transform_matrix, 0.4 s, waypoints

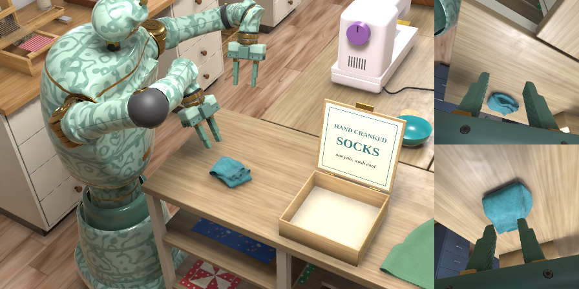R 429 -67 958, 43 -20 -88, 42 91 0, 30. L 444 192 995, 1 -42 -91, 100 3 0, 46. Base. Camera 931 -1200 1945, -31 71 -63, 94 34 -8
right matrix: -0.800 0.421 0.428 0.429 0.372 0.907 -0.198 -0.067 -0.471 0.001 -0.882 0.958; gripper: 0.030
left matrix: -0.026 1.000 0.011 0.444 0.907 0.028 -0.420 0.192 -0.421 -0.001 -0.907 0.995; gripper: 0.046
base: 0.000 0.000 0.000

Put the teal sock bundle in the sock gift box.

right matrix: -0.803 0.418 0.425 0.438 0.369 0.908 -0.197 -0.072 -0.469 -0.001 -0.883 0.952; gripper: 0.070
left matrix: -0.026 1.000 0.011 0.445 0.907 0.028 -0.420 0.192 -0.420 -0.001 -0.907 0.995
